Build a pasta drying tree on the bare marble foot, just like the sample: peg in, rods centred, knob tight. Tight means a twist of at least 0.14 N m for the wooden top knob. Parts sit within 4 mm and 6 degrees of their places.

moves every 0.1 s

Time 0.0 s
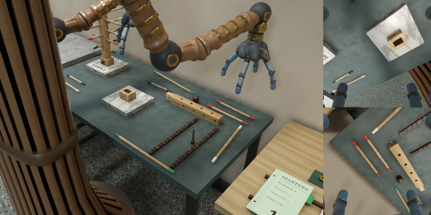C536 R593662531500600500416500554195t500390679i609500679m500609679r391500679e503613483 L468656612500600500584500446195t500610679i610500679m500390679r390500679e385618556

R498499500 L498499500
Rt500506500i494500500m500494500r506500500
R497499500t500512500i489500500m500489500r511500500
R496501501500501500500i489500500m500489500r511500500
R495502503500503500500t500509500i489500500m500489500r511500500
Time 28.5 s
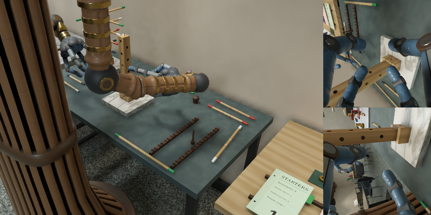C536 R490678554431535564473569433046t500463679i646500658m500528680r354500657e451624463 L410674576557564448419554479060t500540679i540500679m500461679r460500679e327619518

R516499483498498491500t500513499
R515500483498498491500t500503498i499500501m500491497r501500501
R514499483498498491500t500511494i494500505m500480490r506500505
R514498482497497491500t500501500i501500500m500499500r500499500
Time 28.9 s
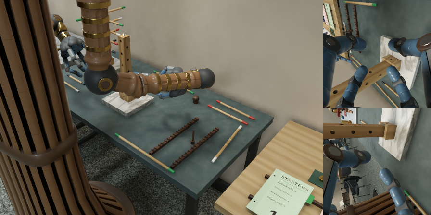C536 R497678546435546560485570430022t500474676i643500660m500516674r357500660e451624462 L410674576556564448419554479060t500540679i540500679m500461679r460500679e327619518

R515499482497497490500t500509497i497500502m500492495r503500502
R515501482497497490500t500513494i493500505m500486491r506500505
R515501481497496490500t500499502i502500498m500508503r498500498
R516500482497496490500t500498502i502500499m500502502r499500499
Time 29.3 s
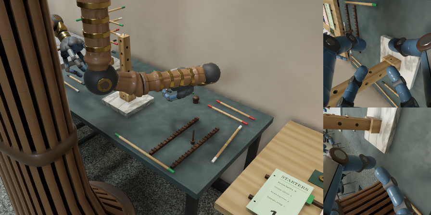C536 R504679538440558555499568427012t500481675i641500661m500513672r358500661e451624461 L410674576556564448419554479060t500540679i540500679m500461679r460500679e327619518

R516499483497496490500t500491506i506500496m500517509r494500495
R516500484497496489500i503500498
R516502484496496489500t500497502
R515503484496496489500
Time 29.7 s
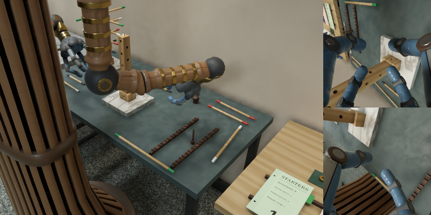C536 R512680531447570549514564424030t500475679i646500658m500525678r354500657e452624461 L410674576556564448419554479060t500540679i540500679m500461679r460500679e327619518

R514503484496495489500
R513504484496495489500
R514505484495495489500
R514506484495495489500
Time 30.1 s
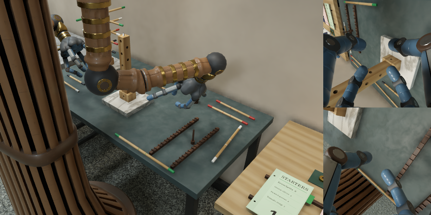C536 R519683524456581540530555422031t500474679i646500658m500525679r354500657e451624461 L410674576556564448419554479060t500540679i540500679m500461679r460500679e327619518

R514506485495494489500
R513507486495494489500
R512507487495494489500
R511508486494494489500
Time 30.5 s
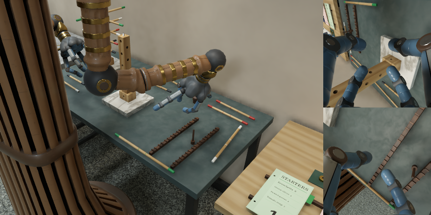C536 R525686517467589530545543422031t500474679i646500658m500525679r354500657e451623460 L410674576556564448419554479060t500540679i540500679m500461679r460500679e327619518

R510508485494494489500
R509508486494494489500
R508508486494494490500
R509509487494494490500
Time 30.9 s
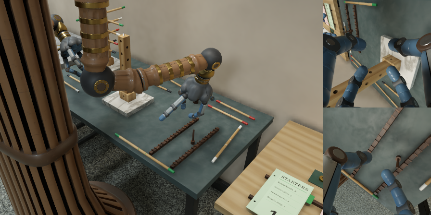C536 R529691511478596519558528423031t500474679i646500658m500525679r354500657e449623457 L410674576556564448419554479060t500540679i540500679m500461679r460500679e327619518

R509511488493493490500
R507511490493493490500
R506511490494494491500
R506510491494495492500
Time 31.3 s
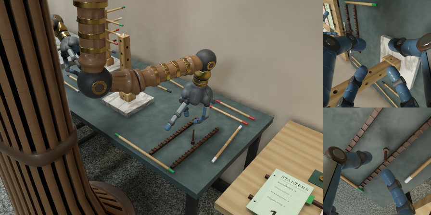C536 R533696506490599508568512428031t500474679i646500658m500525679r354500657e447623455 L410674576556564448419554479060t500540679i540500679m500461679r460500679e327619518

R505509492495495493500
R504507494496496494500
R503505495497497495500
R502504496497497496500
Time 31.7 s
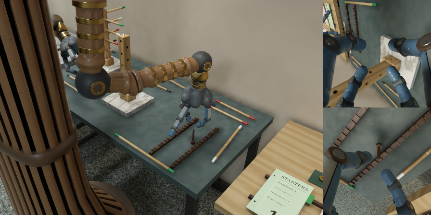C536 R536699503498600502573503431031t500474679i646500658m500525679r354500657e446622453 L410674576556564448419554479060t500540679i540500679m500461679r460500679e327619518

R501503497498498497500
hold
R500500499
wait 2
R499500499t500501500
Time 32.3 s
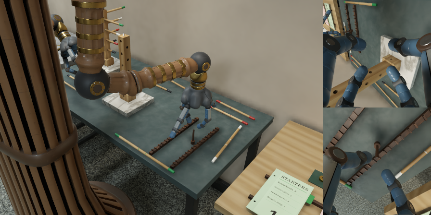C536 R536700503500600500574500432031t500474679i646500658m500525679r354500657e445622452 L410674576556564448419554479060t500540679i540500679m500461679r460500679e327619518

R499501499t500505500m500495500
R500503500
R500506500t500505500
R500509500t500507497i499500501m500491496r502500502
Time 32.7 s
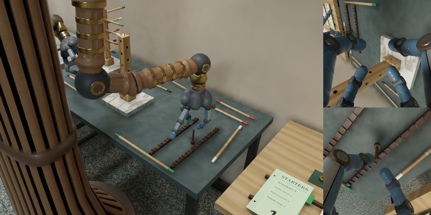C536 R536702503500600500574500432021t500480679i646500658m500521679r354500657e446622453 L410674576556564448419554479060t500540679i540500679m500461679r460500679e327619518

R500511500t500501500i500500499m500499500r501500500
R500513500
R499513498
R498512497i505500496r495500496
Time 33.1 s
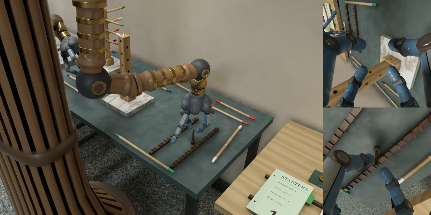C536 R536708503500600500574500432019t500480679i641500662m500519679r359500662e446622453 L410674576556564448419554479060t500540679i540500679m500461679r460500679e327619518

R499511498i505500496r495500496
R499509499
R500506499
R500503500
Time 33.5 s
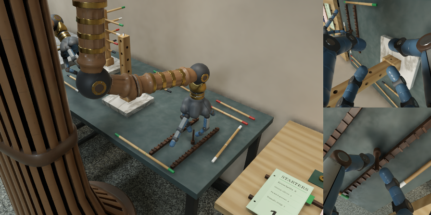C536 R536712503500600500574500432020t500480679i646500658m500520679r354500658e447622454 L410674576556564448419554479060t500540679i540500679m500461679r460500679e327619518

R500501500
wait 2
Rt500503500m500498500
Rt500505500m500495500
Rt500505500
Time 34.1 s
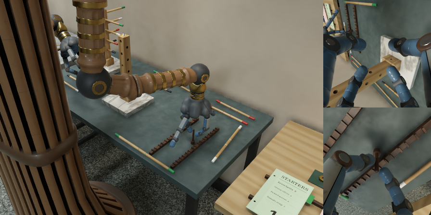C536 R536712503500600500574500432016t500483679i646500657m500518679r354500658e447622454 L410674576556564448419554479060t500540679i540500679m500461679r460500679e327619518

Rt500505500m500495500
Rt500505500m500495500
Rt500505500m500495500
Rt500505500m500495500
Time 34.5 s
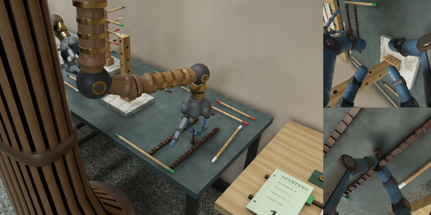C536 R536712503500600500574500432006t500488679i646500657m500513680r354500658e447622454 L410674576556564448419554479060t500540679i540500679m500461679r460500679e327619518

Rt500502498m500496497
Rt500506496i497500502m500490494r503500502
Rt500509493i493500506m500485490r507500506
Rt500510494i493500506m500485491r508500506
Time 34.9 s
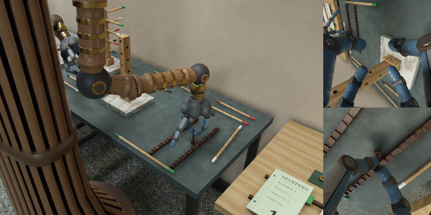C536 R536712503500600500574500432003t500489679i643500660m500512679r357500660e447623454 L410674576556564448419554479060t500540679i540500679m500461679r460500679e327619518

Rt500510494i492500506r508500506
Ri492500506r508500506
Ri492500506r508500505
Ri492500505r508500505
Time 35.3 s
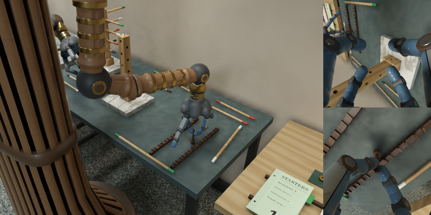C536 R536712503500600500574500432002t500490678i634500667m500512679r366500667e447622454 L410674576556564448419554479060t500540679i540500679m500461679r460500679e327619518

Ri492500505r508500505
Ri492500505r508500505
Ri492500505r508500505 Lt500498500i497500500m500502500r503500500
R499499499i492500504r509500504 L499500499i496500499m500504499r504500499
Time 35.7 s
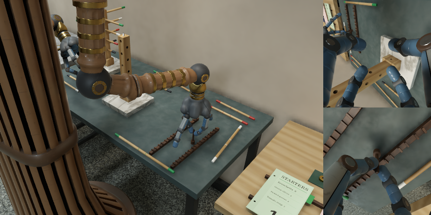C536 R536712503500600500574500432002t500490678i625500673m500512679r376500673e447622454 L410674576556564448419554479059t500540679i539500679m500461679r461500679e327619518

R499497499 Lt500488496i482500493m500517493r517500493
R499495500m500485491r506500503 L500500498t500497500i498500500m500502500r502500500
R499493500i496500501 L501500498t500491497i488500496m500512496r512500496
R499490500 L501500498t500504503i507500504m500493504r493500504
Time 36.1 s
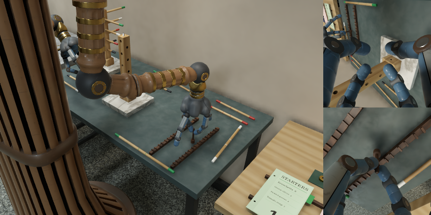C536 R536710503500600500574500432002t500490678i618500676m500512679r383500677e446622453 L410674575556564448419554479044t500533677i530500677m500469676r469500676e326619518

R499488500 L502501497
R497486499500500501500 L502502496t500505502i508500503
R495484498501500502500 L502502496
R493482499503500503500 L503501496r499500500
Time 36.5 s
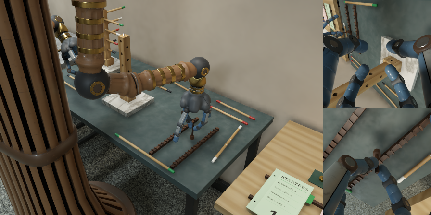C536 R535704503499600501574502432002t500490678i615500677m500512679r384500677e445622452 L411675574556564448419554479051t500536679i535500679m500465679r464500679e326619518

R490481500504500504500 L503501495
R487481500504500505500 L503502495
R484483500505500506500 L504503495
R481484502507500508500 L505503494
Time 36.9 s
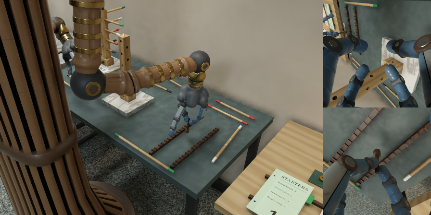C536 R529696504492599508573511433002t500490678i615500677m500512679r384500677e443622450 L413676572556564448419554479052t500536679i536500679m500464679r464500679e326619517

R478484503507500509500 L504503494
R476485504507500509500 L504502494
R475486504508500509500 L504502494
R474487505508500509500 L504502494
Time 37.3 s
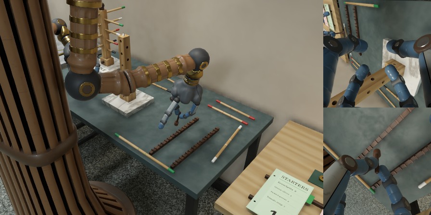C536 R519689506480596519571527435002t500490678i615500677m500512679r385500677e439621448 L415677570556564448419554479052t500536679i536500679m500464679r464500679e325618516

R473488506508500509500 L503502493
R473489507508499509500e493497492 L503502493
R473490508507500508500e495496485 L504502494
R473491509507500508500e495496487 L505502494
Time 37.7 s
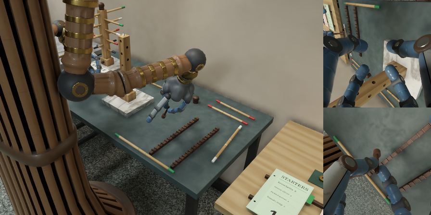C536 R507684510469590529567543439002t500490678i615500677m500512679r385500677e435619444 L417678568556564448419554479052t500536679i536500679m500464679r464500679e325618516

R473493510507500508500 L504502494
R473494510507500508500 L504502495
R472495510507500508500e493496489 L504502495
R472496510507500508500e496495483 L505502494
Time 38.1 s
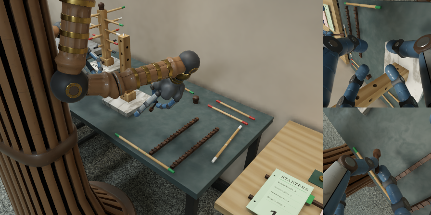C536 R494681515459583538561556444002t500490678i615500677m500512679r385500677e432617440 L419680565556564448419554479052t500536679i536500679m500464679r464500679e324618515

R473497510507500507500e495495487 L505501493
R473497510506500507500 L505502494
R474497510506500507500 L504503495
R473498510506500506500e492495492 L504503494
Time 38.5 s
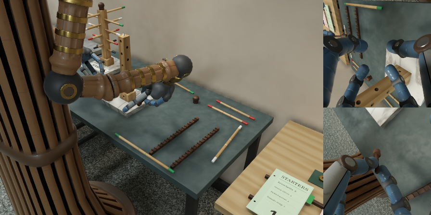C536 R482679520451575545555567449002t500490678i615500677m500512679r384500677e428615436 L421681563556564448419554479052t500536679i536500679m500464679r464500679e324618515

R472499511506500506500e497494484 L504503494
R472499511506500506500e498494485 L504502494
R472500511506500506500 L504502494
R473501513506500506500 L504502494
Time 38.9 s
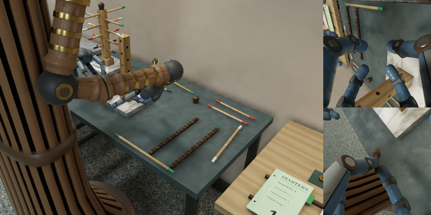C536 R470679526444566551549575456002t500490678i615500677m500512679r385500677e426613431 L423682560556564448419554479052t500536679i536500679m500464679r464500679e324618514

R473502514506500506500 L504503494
R473502514505500506500 L504503495
R474501513505500506500 L504503496
R477501512505501505500 L504502496
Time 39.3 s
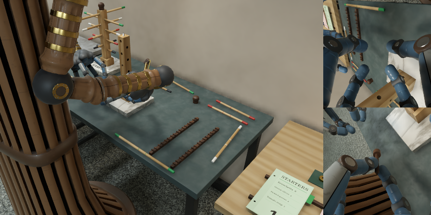C536 R458679533439557555542582462002t500490678i615500677m500512679r385500677e424612430 L425683558556564448419554479052t500536679i536500679m500464679r464500679e324617514

R479500511504501504500 L503502496
R481499510504500504500 L502502496
R482500508503500504500e502498494 L502501497
R486500506503500503500e504498493 L502501498
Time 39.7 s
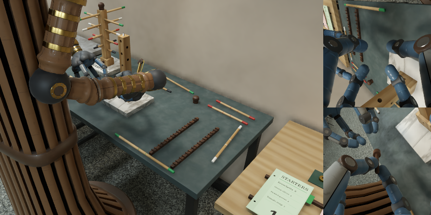C536 R449679538436550558536587466002t500490678i615500677m500512678r385500677e422611429 L426684557556564448419554479052t500536679i536500679m500464679r464500679e324617514

R490500505 L502501498
R494501503501500501500
R496501501501500501500 L500500499
R498500500
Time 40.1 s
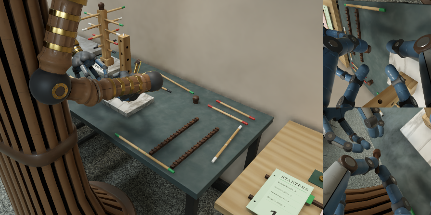C536 R446680539435547559535588468002t500490678i615500677m500512678r385500677e423611429 L427685557556564448419554479052t500536679i536500679m500464679r464500679e324617514

hold
hold
L500499498t500498500i497500500m500503500r502500500
L501500498t500495500i495500500m500505500r505500500
L502502496
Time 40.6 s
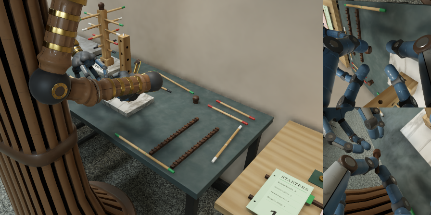C536 R446680539435547559535588468002t500490678i615500677m500512678r385500677e423611429 L427685556557564448419554479048t500534679i534500679m500466679r466500679e323617514

L503504495t500493497i490500496m500510496r510500496
L505504494t500499500i499500500m500501500r502500500
L506504493
L506505493r497500502
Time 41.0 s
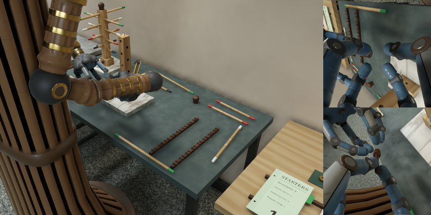C536 R446680539435547559535588468002t500490678i615500677m500512678r385500677e423611429 L429687554556564448419554479039t500530678i529500678m500471678r471500678e324617514

L505505495
L505504495
L505504495
L503503497
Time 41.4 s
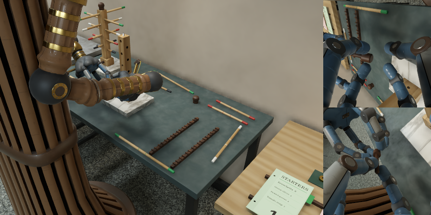C536 R446680539435547559535588468002t500490678i615500677m500512678r385500677e423611429 L431689552556564448419554479042t500531679i531500679m500469679r470500679e324617514

L502502498
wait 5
L500500500
hold
hold
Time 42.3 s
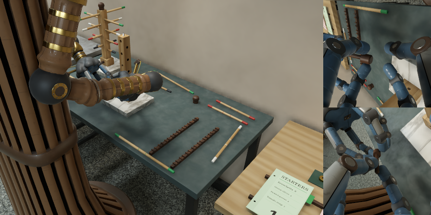C536 R446680539435547559535588468002t500490678i615500677m500512678r385500677e423611429 L432689551557564448419554479042t500531679i531500679m500469679r470500679e324617514

L500499500t500497500i497500500m500503500r502500500
Lt500492500i492500500m500508500r508500500
Rt500509495 L501499499t500488500i488500500m500512500r512500500
Lt500496500i497500499m500503499r503500500
Lt500498498i494500497m500506497r505500497
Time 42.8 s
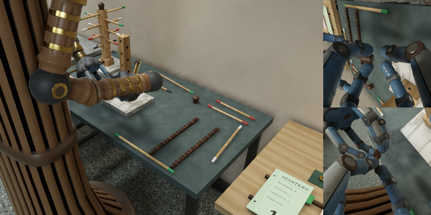C536 R446680539435547559535588468003t500489678i615500677m500512678r385500677e423611429 L432689551557564448419554479025t500521679i524501680m499476680r478500679e324618514

Lt500498497i491499494m501509494r506500495
Lt500496497r507500496
L499500500t500496498i491499496m501509496r506500497
Lr503500499
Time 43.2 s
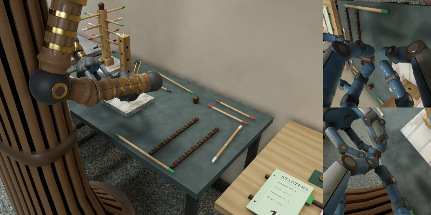C536 R446680539435547559535588468003t500489678i615500677m500512678r385500677e423611429 L432689551557564448419554479020t500519676i521502677m498479677r484500675e324618514

hold
hold
hold
hold
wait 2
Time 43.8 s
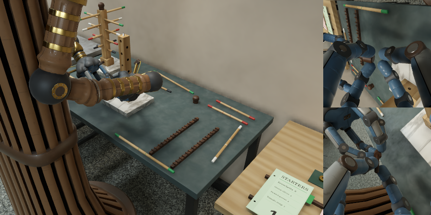C536 R446680539435547559535588468003t500489678i615500677m500512678r385500677e423611429 L432689551557564448419554479018t500518675i520502677m498480677r485500674e324618514

hold
hold
hold
hold
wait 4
